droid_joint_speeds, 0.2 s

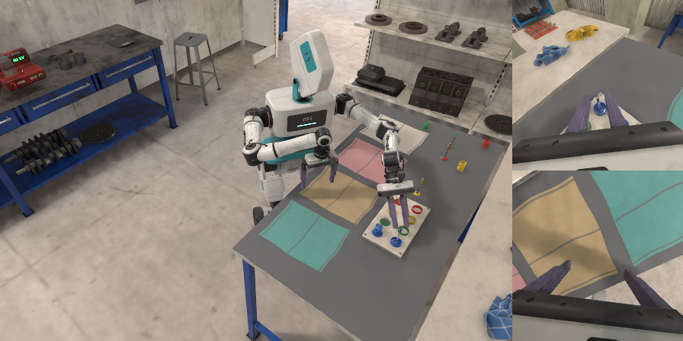R joints 95 19 -73 93 -85 109 -104, 438 -52 921, 0 0 -100, 0 -100 0, 128. L joints 91 18 -72 54 57 -66 30, 783 149 958, 71 -7 -70, -11 -99 0, 34. Torso joints 229. Base. Camera 1481 -597 2052, -72 18 -67, 26 97 -2

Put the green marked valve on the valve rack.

[0.00, 0.00, 0.00, 0.00, 0.00, 0.00, 0.00, 0.00, 0.12, 0.24, 0.06, 0.46, -0.01, -0.35, 0.24, 0.74, 0.000, 0.000, 0.000, 0.00]
